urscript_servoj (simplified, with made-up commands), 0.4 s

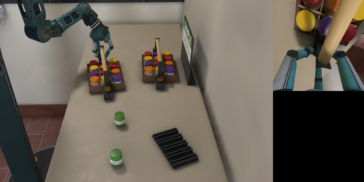R joints -32 -2 99 -35 -76 -118, 388 120 900, 1 0 -100, -88 47 0, 24, tips 0 -23 153, 16 9 153, -18 10 153. Torso joints 843. Base. Camera -4 -1166 1632, 34 74 -59, 91 -42 -1
servoj([-0.5576, -0.0325, 1.7193, -0.6095, -1.3304, -2.0560])
rq_move(213)
set_thumb([0.000, -0.023, 0.153])
set_index([0.016, 0.009, 0.153])
set_middle([-0.018, 0.010, 0.153])
set_torso([0.843])
set_base([0.000, 0.000, 0.0000])

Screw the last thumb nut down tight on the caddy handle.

servoj([-0.5570, -0.0337, 1.7199, -0.6098, -1.3295, -2.0560])
rq_move(246)
set_thumb([0.000, 0.001, 0.141])
set_index([-0.012, -0.007, 0.133])
set_middle([0.012, -0.007, 0.134])
set_base([0.000, 0.000, -0.0003])
